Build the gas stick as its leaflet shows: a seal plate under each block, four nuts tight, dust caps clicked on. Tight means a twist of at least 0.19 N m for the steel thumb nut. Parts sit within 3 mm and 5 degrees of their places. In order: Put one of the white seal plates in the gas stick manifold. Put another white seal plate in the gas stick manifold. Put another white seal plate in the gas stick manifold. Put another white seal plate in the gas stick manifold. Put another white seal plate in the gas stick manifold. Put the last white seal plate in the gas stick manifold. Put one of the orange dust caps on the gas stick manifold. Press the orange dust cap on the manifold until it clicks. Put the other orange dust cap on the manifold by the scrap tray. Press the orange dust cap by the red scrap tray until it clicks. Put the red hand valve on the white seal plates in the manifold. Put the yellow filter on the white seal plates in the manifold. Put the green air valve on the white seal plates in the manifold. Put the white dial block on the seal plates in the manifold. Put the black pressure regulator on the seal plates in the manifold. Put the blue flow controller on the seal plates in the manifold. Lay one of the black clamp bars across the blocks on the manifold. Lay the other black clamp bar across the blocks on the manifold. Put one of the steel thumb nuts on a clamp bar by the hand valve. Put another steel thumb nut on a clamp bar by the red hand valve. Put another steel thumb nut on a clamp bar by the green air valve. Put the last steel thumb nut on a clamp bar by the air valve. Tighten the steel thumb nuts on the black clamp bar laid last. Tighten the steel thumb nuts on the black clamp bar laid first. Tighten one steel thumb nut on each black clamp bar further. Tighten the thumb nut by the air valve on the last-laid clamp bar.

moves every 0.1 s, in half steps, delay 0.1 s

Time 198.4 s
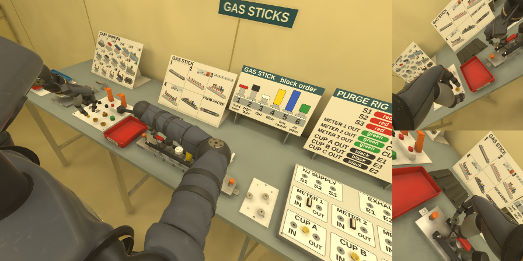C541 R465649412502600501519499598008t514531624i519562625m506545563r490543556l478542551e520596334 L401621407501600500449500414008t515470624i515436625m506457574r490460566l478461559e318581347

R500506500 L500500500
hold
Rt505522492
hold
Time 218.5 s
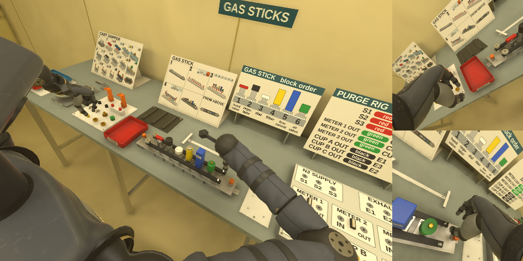C541 R547647367500600496572503569020t515523624i515572625m507544574r490540566l479539559e569597281 L401621407500600500449500414008t515470624i515436625m506457574r490460566l478461559e318581347

R537514499492560498500e486504542
R537514501494558499500e486500540
R537512501494558499500
R535514500492560498500
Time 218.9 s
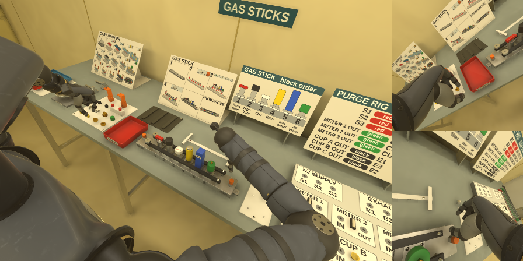C541 R556650367497600492595505530021t515522624i515572625m507544574r490540566l479539559e566598289 L401621407500600500449500414008t515470624i515436625m506457574r490460566l478461559e318581347

R537514501492560498500
R537514499492558498500e480504540
R535514498492558500500e479488542
R535514498492558498500e479474544
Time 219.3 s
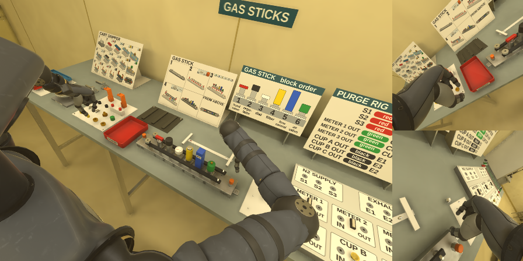C541 R562653367494599488599505491021t515522624i515572625m507544574r490540566l479539559e563600296 L401621407500600500449500414008t515470624i515436625m506457574r490460566l478461559e318581347

R537512501494558499500e478462546
R537512499494560499500e474468549
R539510499494558499500e469492544
R535510500494554499500e464508547
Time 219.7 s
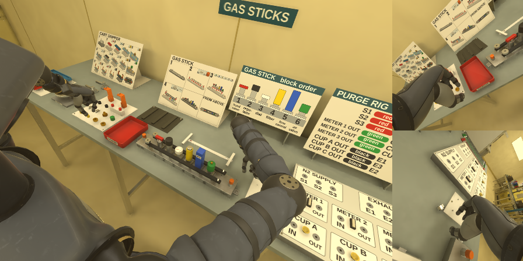C541 R571656367488598487582502443021t515522624i515572625m507544574r490540566l479539559e556593308 L401621407500600500449500414008t515470624i515436625m506457574r490460566l478461559e318581347

R527512498494544499500
R519506498496530499500
R509502498498514500500
R502502499
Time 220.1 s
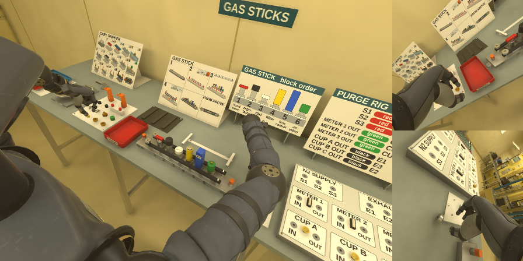C541 R575658366485598487566500425021t515522624i515572625m507544574r490540566l479539559e550595314 L401621407500600500449500414008t515470624i515436625m506457574r490460566l478461559e318581347

hold
hold
B501500500
B508500500
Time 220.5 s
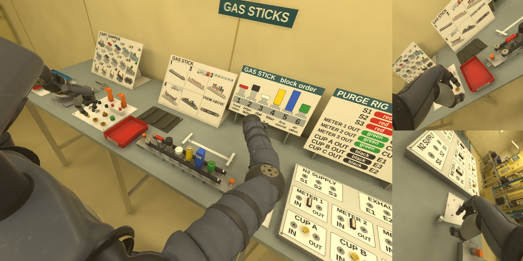C541 R576658366486598487567500425021t515522624i515572625m507544574r490540566l479539559e550596314 L401621407500600500449500414008t515470624i515436625m506457574r490460566l478461559e318581347

B519500500
B525500500
B520500500
R501502502500502500500
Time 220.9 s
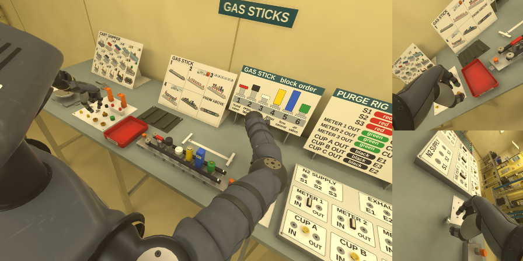C541 R580658373486598487567500425021t515522624i515572625m507544574r490540566l479539559e554596320 L405621414500600500449500414008t515470624i515436625m506457574r490460566l478461559e321581353

hold
hold
hold
hold
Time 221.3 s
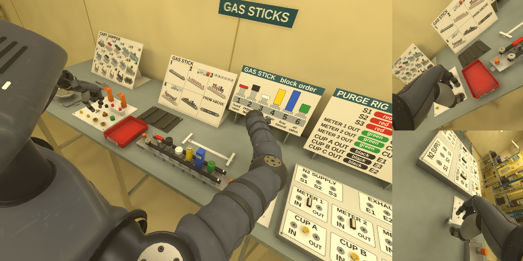C541 R580657373486598488566500425021t515522624i515572625m507544574r490540566l479539559e554596322 L405620414501600500449501414008t515470624i515436625m506457574r490460566l478461559e323581354

hold
hold
hold
hold
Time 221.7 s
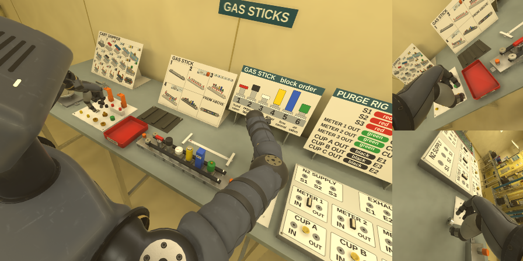C541 R580658374486598488566500425021t515522624i515572625m507544574r490540566l479539559e555596322 L405621415500600500449500414008t515470624i515436625m506457574r490460566l478461559e323581354

hold
R501516502
R500528500
R499530498
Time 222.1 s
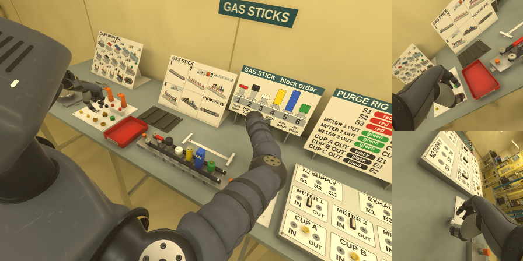C541 R580661374486598487566500425021t515522624i515572625m507544574r490540566l479539559e554597322 L405621415500600500449500414008t515470624i515436625m506457574r490460566l478461559e322581354

R499526498t500504500i500495500
R498518500t500505500
Rt500505500i500494500
Rt500504500i500494500
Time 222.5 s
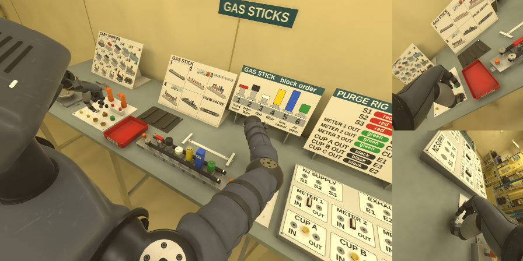C541 R580665374486598487566500425014t515527624i515567626m507544574r490540566l479539559e553599323 L405621415500600500449500414008t515470624i515436625m506457574r490460566l478461559e322581354

Rt500504500i500494500
Rt500504500
Rt500505499i501493498
Rt501518494i503481493m500500498r500500498l500501498
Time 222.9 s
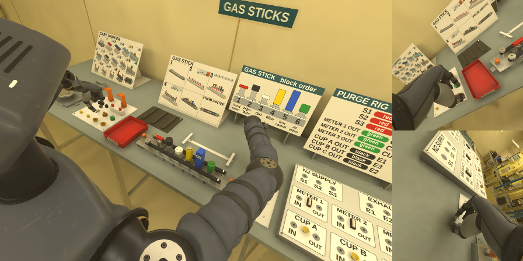C541 R580665374486598487566500425010t515529625i515563626m507544574r490540566l479539559e553599323 L405621415500600500449500414008t515470624i515436625m506457574r490460566l478461559e322581354

R500496500t503527489i505472488m500500497r500500497l501500497
R500476500t502525490i504476490m500500497l501500497
R497458497504498499500t502525491i504476490m500500497r500500497l501501497
R485462492516494494500t502524492m500500497r500500497l501500498
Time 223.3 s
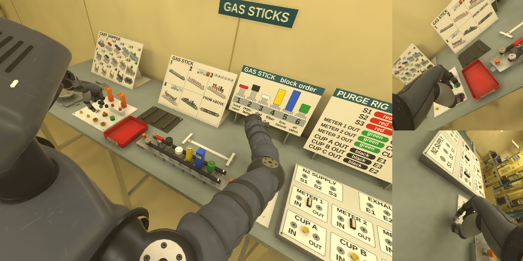C541 R580660374486598489566501425008t515530624i515562625m507544571r490540562l479539556e555597321 L405621415500600500449500414008t515470624i515436625m506457574r490460566l478461559e322581354

R473476485523488489500m500500497l500500498e556468438
R468484480528486488500t503522493i504478492m500500497r500500497l500500498e553466433
R463484476534484488500t502520493i503480492m500500497l500500498e550478424 Le500496500
R454482476541480483500t502518494i503481493m500500497r500501497l500501498e545490418
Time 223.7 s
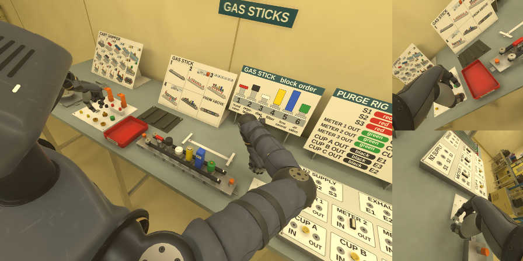C541 R574656371495600505573508432008t515530624i516562625m507544567r491540559l479539553e564592310 L405621415500600500449500414008t515470624i515436625m506457574r490460566l478461559e323582355

R447482473545478482500t502517495i503482494m500500497e538494419
R444482470550476481500m500500497e533508417
R444480470550474479500m500501498r499501499l500501499
R444482470550474479500t502517495i503483494
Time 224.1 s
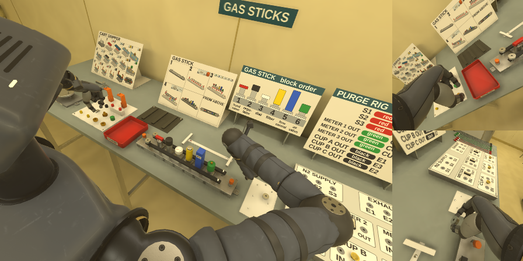C541 R562651366506589545587518453009t515530624i515562625m507545563r490541557l479540552e574592288 L405621415501600500449500414008t515470624i515436625m506457574r490460566l478461559e323581354

R443484472550474481500
R443486472550474481500t502516496i502485495r500501499l500501499e502562433
R445484474552474480500e492594424
R449484473552476480500r500502499e483596420
